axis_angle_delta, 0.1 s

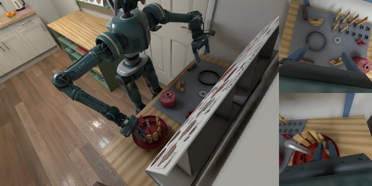R 471 -431 955, 76 20 -62, 25 -97 0, 19. L 462 200 1064, 42 -1 -91, -3 -100 0, 110. Base. Camera 758 -595 1701, -52 38 -76, 73 67 -16

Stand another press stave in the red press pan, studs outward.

right position: 0.0 0.0 0.2; gripper: 2.4
left position: 0.0 0.0 0.0
base: 0.0 0.0 0.0
